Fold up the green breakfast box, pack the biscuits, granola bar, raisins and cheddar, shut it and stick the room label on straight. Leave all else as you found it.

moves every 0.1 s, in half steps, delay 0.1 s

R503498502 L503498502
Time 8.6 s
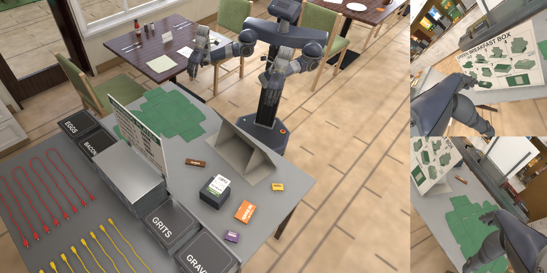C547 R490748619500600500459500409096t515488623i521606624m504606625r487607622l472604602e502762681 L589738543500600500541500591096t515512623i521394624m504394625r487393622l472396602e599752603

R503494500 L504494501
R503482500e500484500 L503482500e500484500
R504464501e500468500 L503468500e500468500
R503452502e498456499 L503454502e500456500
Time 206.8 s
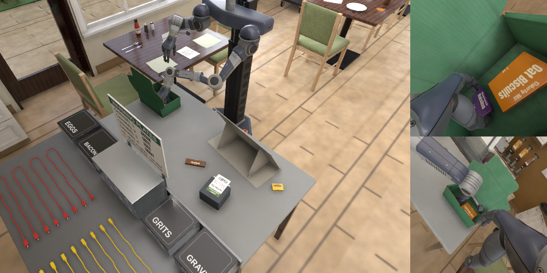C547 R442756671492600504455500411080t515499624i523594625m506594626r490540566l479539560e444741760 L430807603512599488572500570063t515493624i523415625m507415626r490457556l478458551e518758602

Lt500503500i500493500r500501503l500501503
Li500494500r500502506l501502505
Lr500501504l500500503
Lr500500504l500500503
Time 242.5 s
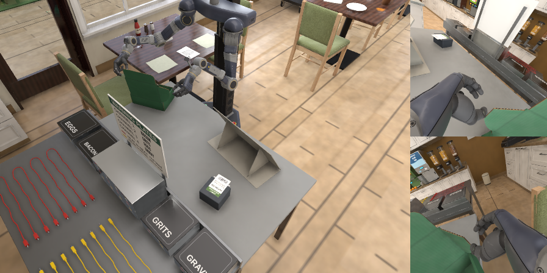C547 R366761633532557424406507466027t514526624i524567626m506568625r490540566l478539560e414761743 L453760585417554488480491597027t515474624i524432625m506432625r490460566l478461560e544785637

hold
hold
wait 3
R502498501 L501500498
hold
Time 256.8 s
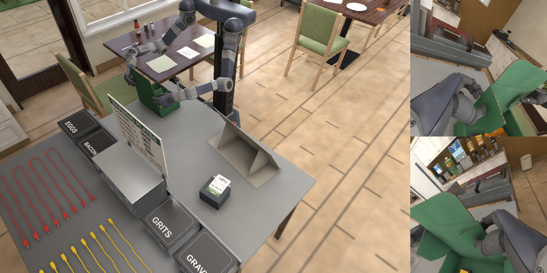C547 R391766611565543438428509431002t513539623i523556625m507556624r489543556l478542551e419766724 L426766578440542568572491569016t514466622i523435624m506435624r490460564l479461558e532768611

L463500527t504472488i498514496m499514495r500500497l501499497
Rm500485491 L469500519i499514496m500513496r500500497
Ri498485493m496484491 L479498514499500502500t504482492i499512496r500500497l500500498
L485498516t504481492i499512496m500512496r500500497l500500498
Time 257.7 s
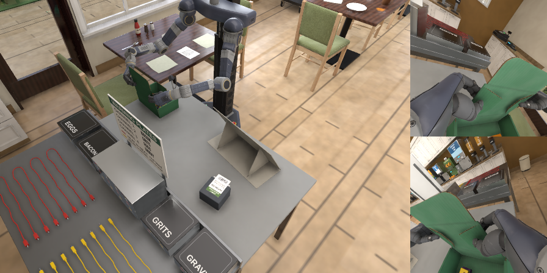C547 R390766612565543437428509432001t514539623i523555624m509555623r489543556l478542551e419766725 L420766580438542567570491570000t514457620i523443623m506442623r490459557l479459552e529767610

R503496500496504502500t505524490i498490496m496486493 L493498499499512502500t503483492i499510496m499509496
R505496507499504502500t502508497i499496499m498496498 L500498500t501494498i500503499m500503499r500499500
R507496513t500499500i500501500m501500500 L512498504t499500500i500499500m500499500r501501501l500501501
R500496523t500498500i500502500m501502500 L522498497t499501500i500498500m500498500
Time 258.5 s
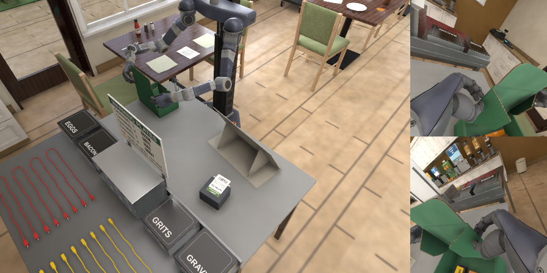C547 R386766621563543435426508434008t514536623i523558625m510559624r489543556l478542551e419767730 L426766576442542570574492567004t514459621i522440624m507440623r491459558l478459552e530766609

R456498555t501490501i500511500m499510501r500499504l500499504e489490517 L545496456t501512503i501493501m500493502r499500506l501502503
R471498536i500505501m498505502r501497505l501498506 L530498472t501509502m500496502r499500505l501501505
Rm498501501r500498506 Lr500500503
Ri500499500r500499505l500500502 Lt500503501r500500502l500500503
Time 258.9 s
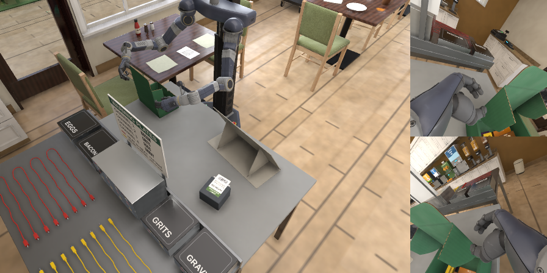C547 R378766630563543435426508433029t515525624i524569626m508569625r490540563l478540557e418766734 L433766568442542570574492567026t515473624i523432625m507432625r490460563l479461557e533764606

Rm499500500l500500502 L502498501i500499500r500500502
Lm500499500r500500502l500500502
Rr500500501 Lr500500502
Rl501499501
R502500501
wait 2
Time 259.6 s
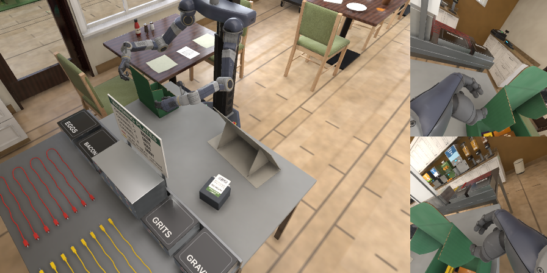C547 R378766629563543435426508433029t515525624i523569625m507569625r490540566l479539560e418766734 L433766568442542570574492567029t514475625i523431625m507431625r490460566l478461560e533764606

hold
R516496528497496500500t500499500i500501500m500501500 L515498504500504500500t501501500i500499501m500499501
R529494556498490503500t500495500i500505500m500504500 L531498506499508502500
R546494567500486516500t500489500i500511500m500511500 L544498509498510503500t500501500m500499500
R557494563505482529500i500510500 L550498511496510505500t500504500i500497500m500497500
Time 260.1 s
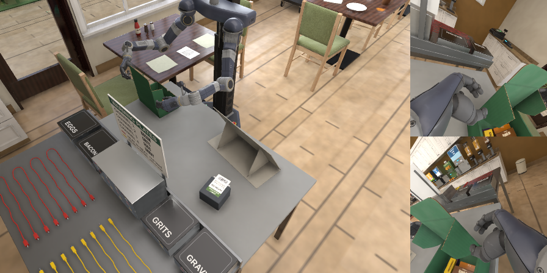C547 R381766635564543437428507431032t515523624i524570625m507571625r490540566l479539560e421769737 L436766569444542571576492565030t515476625i523430626m507430626r490460566l479461560e534764606

R556496539508482542500 L544506512491504511500t500507500i500493500m500493500
R549496516511484550500 L533514513485496519500
R547496505513484551500e502500517 L520520513483490522500
R547498505513486551500e502498517 L511518512483486522500
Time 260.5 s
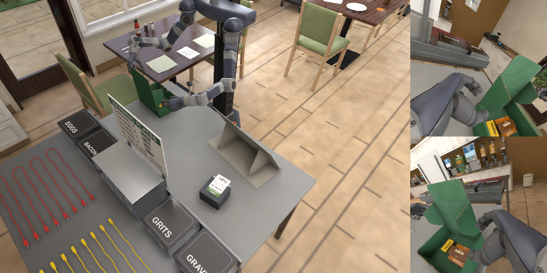C547 R392766644556564447437491423051t515514624i524580625m507580625r490540566l479539560e426773743 L445767571442542569578503563042t515481625i523424626m507424626r490460566l479461560e539770611

R547498505512486553500 L508518512483484522500
R547498505510484552500 L507520513483486522500
R547498505510484552500 L506520512483486522500
R550500504513486551500 L506520512483486522500
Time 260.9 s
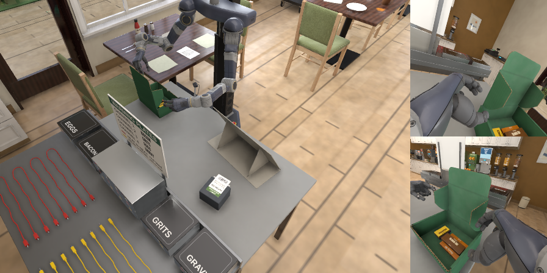C547 R401766646531585458452476415052t515514624i524580625m507580625r490540566l479539560e427773746 L446772573428540557568524569044t515483625i524423626m507423626r490460566l479461560e542779624

R553504501516488551500 L504520514483486522500
R553506494517492546500t500496500i500504500m500504500 L504520514483486522500
R551514471522512527500t500489500i500511500m500510500 L506518512483484522500
R547522448526532506500 L503520512484486520500
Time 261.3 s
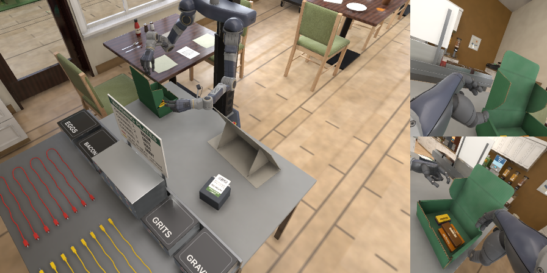C547 R410767646500595470470471409053t515513624i524581625m507581625r490540566l479539560e428774746 L446776575417534543555544571044t515483625i524423626m507423626r490460566l479461560e543784635

R541526433526542493500i500506500 L494522521485488519500
R533528429524546489500m500502500e464458385 L485522529489490514500
R526534429522548489500t500496500i500503500m500504500 L479520532494494508500
R517546427519546489500 L477516533496498505500
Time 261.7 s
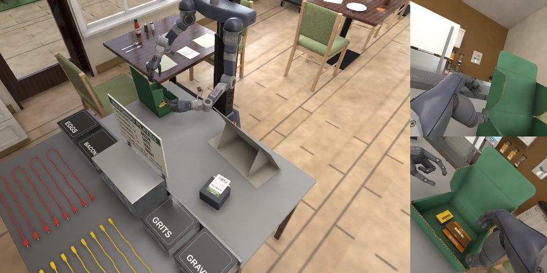C547 R419774633496599490445489417072t515503624i524591625m507590625r490540566l479539560e421768725 L444780579409527531541558570044t515483625i524423626m507423626r490460566l479461560e543787645

R503560436511534493500 L480514528
R489568450504520498500 L485512522
R487564472 L492512517
R490550487497502500500 L497512508
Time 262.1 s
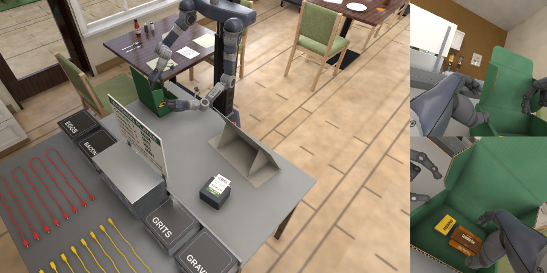C547 R420786620500600501425500434079t515500624i524593625m507594625r490540566l479539560e423764708 L440784584408525530540560569044t515483625i524423626m507423626r490460566l479461560e542788648

R495528496
Lt497505500
L498504503t496506500
hold
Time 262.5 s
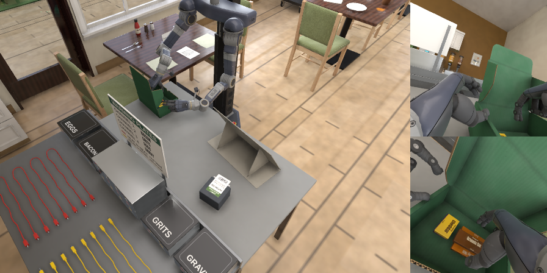C547 R419793618500600500425500434079t515499624i524593625m507594625r490540566l479539560e425766709 L440785584408525530539560570041t518479624i524423626m507423626r490460566l479461560e542788648

Lt495507500
Lt494508500
R499500502 Lt494509500
Lt493509501
Lt493510501
R499498502
Lt492511500
hold
R499510502e496498502 Lt491512500
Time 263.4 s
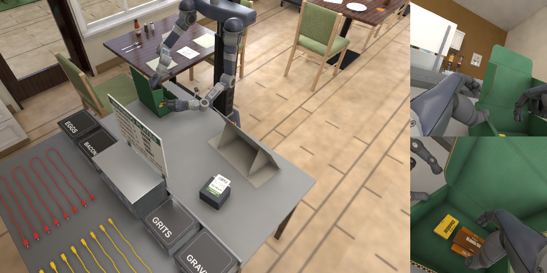C547 R418793618500600500425499434079t515499624i524593625m507594625r490540566l479539560e425766709 L440785584408525530539560570042t517480624i524423626m507423626r490460566l479461560e542788648

R497532500
R497546500 Lt491513499
R497552500
R500546500 L499508504t491513499
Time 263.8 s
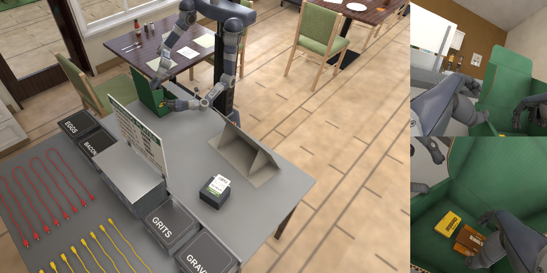C547 R418800617500600500425500434079t515499624i524593625m507594625r490540566l479539560e425768711 L440784584408525530539560570043t516481624i524423626m507423626r490460566l479461560e542788648

R500536500
R502522501 Lt490514500
hold
hold
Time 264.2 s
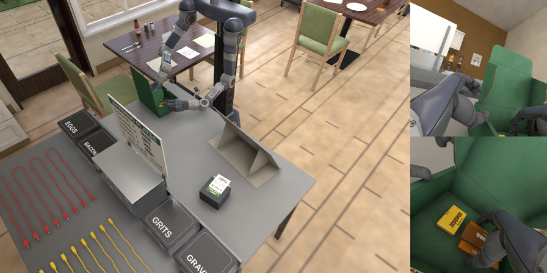C547 R418807617500600500425500434079t515499624i524593625m507594625r490540566l479539560e428770712 L440784584408525530539560570043t516481624i524423626m507423626r490460566l479461560e542788648

Lt490515499
Rt500506500i500495500m500495500
hold
Rt500506500i500495500m500495500
Rt500502500i500495500m500495500 Lt490516499
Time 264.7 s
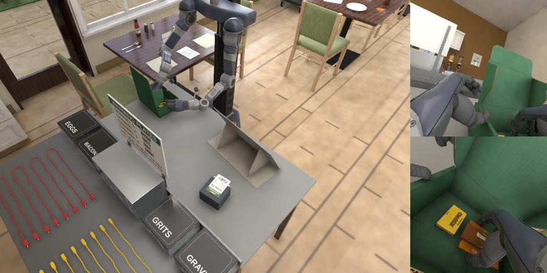C547 R418807617500600500425499434069t515504624i524588625m507589625r490540566l479539560e428770712 L440784584408525530539560570043t516482624i524423626m507423626r490460566l479461560e542788648

R500500500t500502500i500499500m499500500
Rt500507500i500498500m500498499r500500499l500500499
Rt501514500i500496500m500496499r500500497l500500497
Rt501516500i500493500m500493499l501500497 Lt489517499
Rr500500497
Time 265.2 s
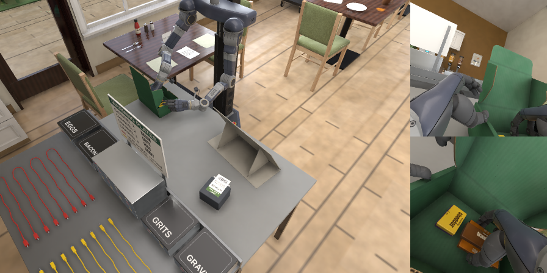C547 R418807617500600500425499434065t515507624i524587625m507588625r490540564l479539557e428770712 L440784584408525530539560570044t515482624i524423626m507423626r490460566l479461560e542788648

Rt501516499i499491500m500492499r500500497l501501497
hold
R502498497r500500497l500500498 Lt489517499
R508498493r500501497l500500498
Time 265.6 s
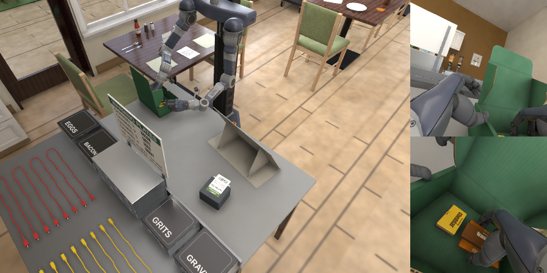C547 R418807617500600500425500434065t515507624i524587625m507587625r490540561l479540555e428770712 L440784584408525530539560570044t515482624i524423626m507423626r490460566l479461560e542788648

R509498492 Lt489518499
R507498495r500501498l500501498
R502500497
R500500500t500508500i500496500m500496500 Lt489517498
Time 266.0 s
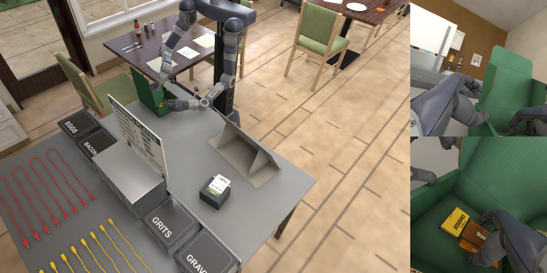C547 R419807616500600500425500434065t515507624i524587625m507587625r490541558l479540552e428770711 L440784584408524530539560570045t515484625i524423626m507423626r490460566l479461560e542788648

Rt500501500i500500501m500500501r500500501l500499501
Rt500499500i500502500m500502500
Rt500497500i500503500m500503500
Rt500497500i500504499m500504499
Rt500494500i500505500m500505500r500500502l501500502
Ri500503500m500503500r500499503l500500503
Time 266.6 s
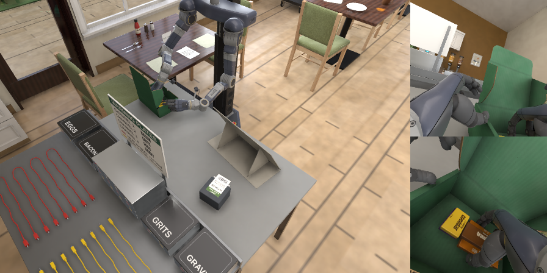C547 R419807616500600499425499434075t515502624i524592625m507592625r490540559l478539554e428770711 L440784584408524530539560570045t515483624i524423626m507423626r490460566l479461560e542788648

Rt500497500r500498503l500500503
Rr500499503l500500503 Lt489516498
hold
Rr500500502
Rr500500502l500500502 Lt489515498
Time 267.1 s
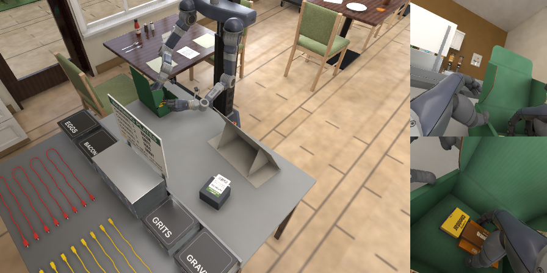C547 R419807616500600499425499434079t515499624i524594625m507594625r490539564l478539558e428770711 L440784585408525530539560570045t515483624i524423626m507423626r490460566l479461560e542788648

Lt490514498
Rr500501501
Rr500501501 Lt490512499
Lt490510499
Rl501500500 Lt491509499
Lt491509499
Lt491508499
R502488501 Lt491508499
R502460501e486484492 Lt492507499
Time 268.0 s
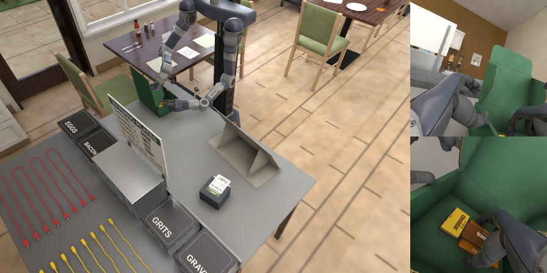C547 R419807616500600500425500434079t515499624i524594625m507594625r490540566l479539560e428770711 L440784585408525530539560570044t515482622i524423626m507423626r490460566l479461560e542788648

R502428501e478474485 Lt492506500
R502398504e475466477 Lt493506500
R505382504498500503500t500507500i500493500m500493500e476462473 Lt494505501
R508376503493500509500t500512500i500488500m500488500e477460474 Lt495506501
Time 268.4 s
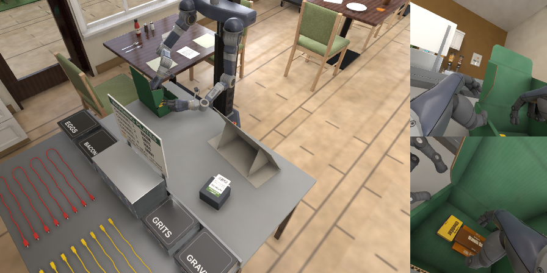C547 R419793616500600499425499434079t515499624i524594625m507594625r490540566l479539560e424765708 L440785585408525530539560570043t513481622i524423626m507423626r490460566l479461560e542788648

R511376506488500516500t500512500i500488500m500488500e479462475
R512376504484500520500t500511500i500488500m500488500e480462477
R509376502482500519500t500511500i500488500m500488500e481454472 Lt496507501
R499378494482500519500t500510500i500488500m500488500e481446469
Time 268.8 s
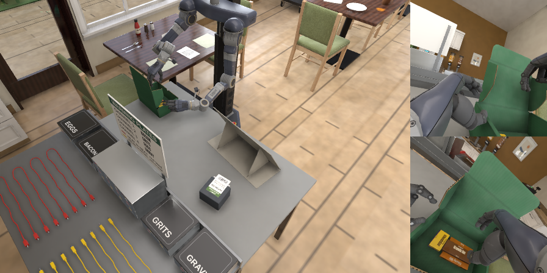C547 R421766616489599490426485435052t515512624i524580625m507580625r490540566l479539560e420757702 L440785585408525530539560570042t514480622i524423626m507423626r490460566l479461560e542788648

R487382484485500519500t500509500i500495500m500495500
R472384470488500516500t500503500i500496500m500496500 Lt496507502
R461388462490500513500t500503500 Lt496508502
R455394457490500513500e490430471
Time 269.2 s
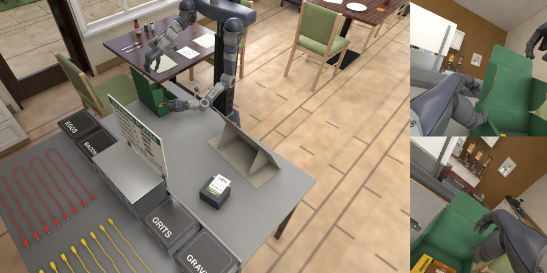C547 R417736611475594478429467438030t515523625i524569625m507569625r490540566l479539560e416740693 L440785584408525530539560570042t514480623i524423626m507423626r490460566l479461560e542788648

R451414456488500511500e491438480 Lt496509501
R443456452491500508500t500502500
R445498456 Lt496510500
R460528470
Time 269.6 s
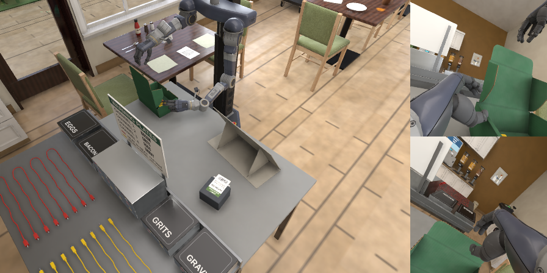C547 R407722601469591473431459440028t515525625i524567625m507568625r490540566l479539560e415731690 L440785584408525530539560570042t515480624i524423626m507423626r490460566l479461560e542788648

R480536487 Lt496511500
R492524497 Lt496511500
R499506502499500502500 Lt496511500
Lt496512500
